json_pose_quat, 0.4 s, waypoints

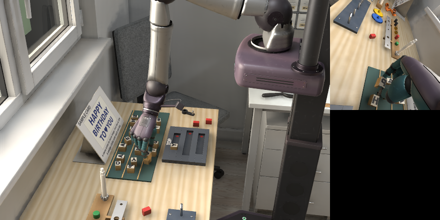R 427 189 73, 0 0 -100, 16 99 0, 10, tips 16 30 124, 15 65 125, 7 45 63, -10 43 56, -22 42 51. Base. Camera 11 1352 986, 25 -82 -51, -96 -29 0
{"arm": {"position": [0.427, 0.189, 0.073], "rotation": [0.000, 0.078, 0.997, 0.002], "gripper": 0.010, "thumb": [0.016, 0.030, 0.124], "index": [0.015, 0.065, 0.125], "middle": [0.007, 0.045, 0.063], "ring": [-0.010, 0.043, 0.056], "little": [-0.022, 0.042, 0.051]}, "base": [0.000, 0.000, 0.000]}

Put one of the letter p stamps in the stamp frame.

{"arm": {"position": [0.405, 0.128, 0.074], "rotation": [-0.002, 0.345, 0.939, 0.001], "gripper": 0.000, "thumb": [0.017, 0.043, 0.120], "index": [0.017, 0.054, 0.122], "ring": [-0.010, 0.044, 0.056]}}
